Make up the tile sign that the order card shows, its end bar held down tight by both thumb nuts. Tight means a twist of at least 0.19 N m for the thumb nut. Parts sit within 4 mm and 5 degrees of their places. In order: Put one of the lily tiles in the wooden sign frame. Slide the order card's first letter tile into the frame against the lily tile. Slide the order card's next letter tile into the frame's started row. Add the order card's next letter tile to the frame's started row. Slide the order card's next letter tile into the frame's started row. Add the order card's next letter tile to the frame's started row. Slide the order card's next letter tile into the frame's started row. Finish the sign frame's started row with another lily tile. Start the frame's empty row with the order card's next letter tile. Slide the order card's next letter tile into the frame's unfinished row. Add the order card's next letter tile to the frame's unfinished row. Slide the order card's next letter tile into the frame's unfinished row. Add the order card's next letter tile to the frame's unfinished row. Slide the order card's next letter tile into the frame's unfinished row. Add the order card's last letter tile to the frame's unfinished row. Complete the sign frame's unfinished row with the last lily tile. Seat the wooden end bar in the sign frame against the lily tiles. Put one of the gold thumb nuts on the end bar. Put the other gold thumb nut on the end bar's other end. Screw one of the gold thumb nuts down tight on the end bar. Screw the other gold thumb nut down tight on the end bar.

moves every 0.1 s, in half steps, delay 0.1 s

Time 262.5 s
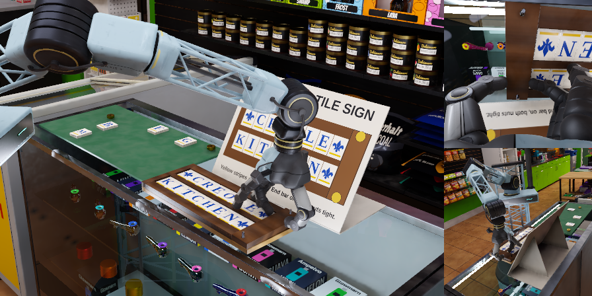C523 R534661533495600506435492575039t500468658i530603672m500530660r470606671e430553507

R498504502t500501500i500500501m500499500
R496498500t500499500i500501500m500501500
R496492500i500499500r500502499
R494486497t500498500m500502500r500503498
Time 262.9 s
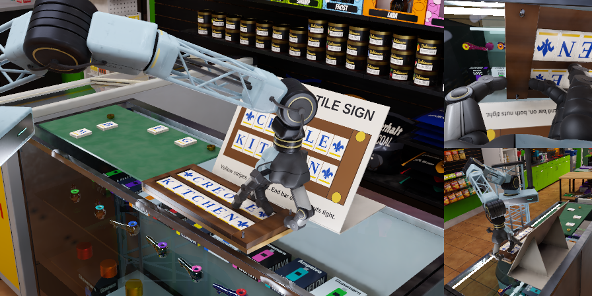C523 R533660533495600505435493575040t500468658i530605672m500531661r470607671e430552507

R494482495t500498500i500501499m500502500r500499500
Rt500495502i500507496m500505502r500504497
Rt500495502i500513492m500505503r500511492
R500500502i500515490r500511492
